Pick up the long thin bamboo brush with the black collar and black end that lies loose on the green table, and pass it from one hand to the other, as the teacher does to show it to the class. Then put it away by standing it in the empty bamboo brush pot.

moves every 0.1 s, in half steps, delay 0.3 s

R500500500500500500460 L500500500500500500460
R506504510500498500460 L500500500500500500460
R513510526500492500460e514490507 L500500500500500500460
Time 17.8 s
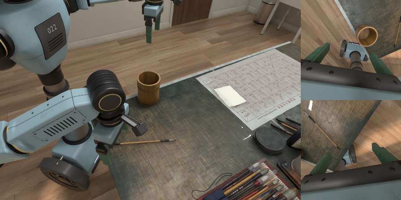C547 R477625320500600500470500405110e409593299 L505599436500600500470500404110e484575501

R522522545500488500460e522484511 L500500500500500500460
R530532557500484500460e531488517 L500500500500500500460
R532544563500480500471 L500502500500500500473
R530554565500480500500
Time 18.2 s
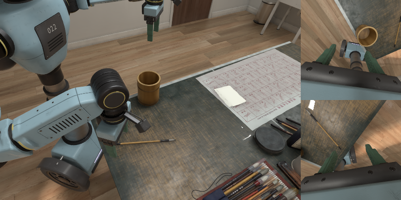C547 R480627326500600500475500403063e412591300 L505599436500600500470500404065e484575501

R530560563500480500500
R532564557500480500500
R528568547500480500500
R523566539500480498500
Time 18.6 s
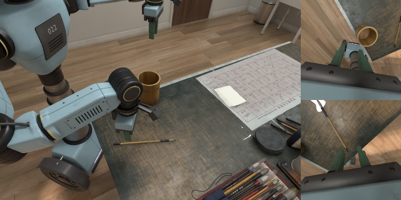C547 R487638340500600500490500400034e421594307 L505600436500600500470500404038e484575501

R515558529500482498500
R509546518500486500500
R504530510502492500500
R502512504
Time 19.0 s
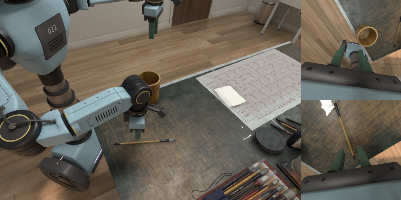C547 R492653349500600499505499400034e426600313 L505600436500600500470500404038e484575501

hold
hold
R500504500
R500528500
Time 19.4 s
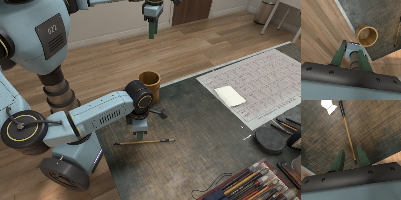C547 R492657350500600500509500400034e427602315 L505600436500600500470500404038e484575501

R500554500498498500500
R500562500
R500558500
R500542500
R500524500
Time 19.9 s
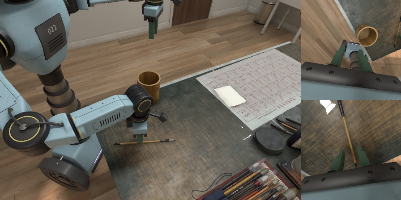C547 R492665350500600500510500400034e426606316 L505600436500600500470500404038e484575501

R500510500
hold
hold
hold
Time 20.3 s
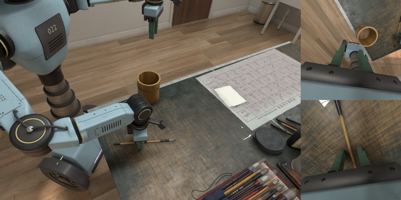C547 R492673350500600499510499400034e426609317 L505600436500600500470500404038e484575501

R500498500500500500466
hold
hold
hold
hold
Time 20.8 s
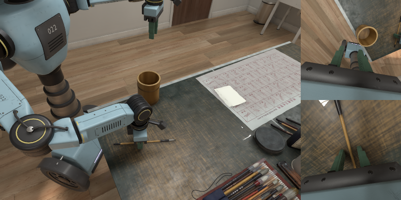C547 R492673350500600499510499400023e426609317 L505600436500600500470500404038e484575501

hold
R500494502 L502498498496502498500
R500482502 L502498492492506496500e498494510
R502468502502500496500 L503498486484510493500e495496518
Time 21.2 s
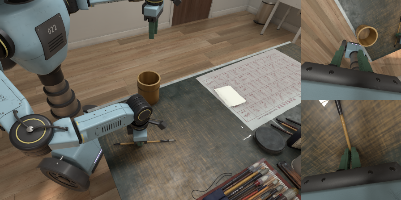C547 R492673350500600499509499400006e426609317 L505600436500600500470500404038e484575501

R502456506504498492500 L505496478478514491500
R501452514508496488500 L505494474474518491500
R507448520513492480500 L507492472472520489500
R511448528515490475500 L507494474472520489500
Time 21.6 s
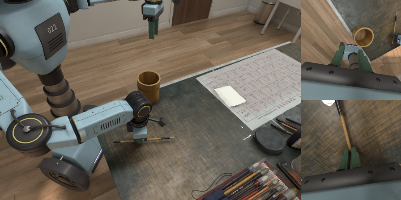C547 R492666351503600501510501401006e425606315 L506599433505599489463491407038e484575504

R511446532517490473500 L507492474472518489500
R511448536519490471500 L507492474472518489500
R511450540519490471500 L505492476472518489500
R510450542517490471500 L503490474472520489500
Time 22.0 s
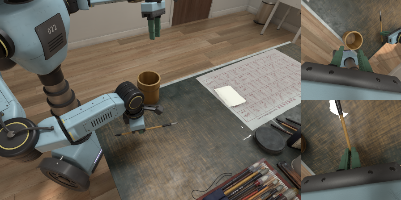C547 R494654357520597513518509402006e420604310 L507597427509594467449476418038e482579508

R512450544517490471500 L505490474472520489500
R514450547519490471500 L505492474472518489500
R512450548519488471500 L505490474472518489500
R512448548517488471500 L505490474472520489500
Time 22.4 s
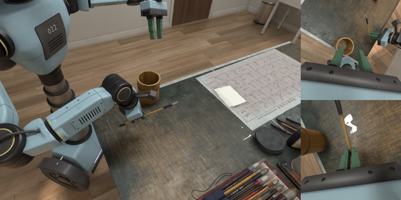C547 R496644365538589526527516405006e417604307 L508595422511586449436467430038e481583512

R512448550517490471500 L505490474472518489500
R510448550519490471500 L503490476472518489500
R508448548519490471500 L501490476472520489500
R508448548517490471500 L501492476472520489500
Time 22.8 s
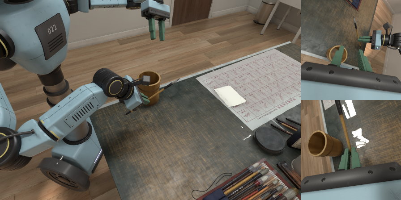C547 R499633376553574541539521410006e414606305 L509593416509572431424460448038e480589514

R510448548517490471500 L501494474472518489500
R508450546517490471500 L501494476472518491500
R505452540517490473500 L501494480474518491500
R503458530515492479500 L499494484478514491500e494522494
